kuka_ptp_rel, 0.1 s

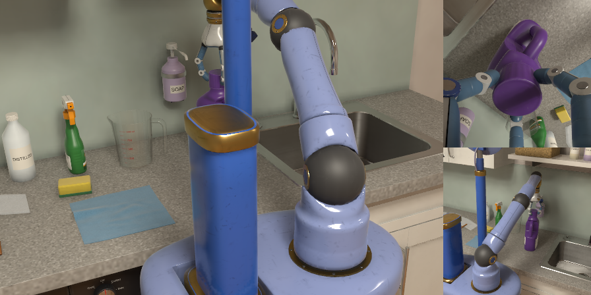R joints -72 47 43 43 -30 97 -100, 82 578 274, 0 1 -100, -94 -34 0, 50, tips 0 -32 145, 29 15 145, -30 16 145. Torso joints 594. Camera -484 -774 719, 35 84 -41, 92 -40 -3

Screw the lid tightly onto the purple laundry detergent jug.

PTP_REL {A1 -0.56, A2 -0.67, A3 -1.99, A4 0.81, A5 1.25, A6 -0.86, A7 10.70}
GRIP(34.8)
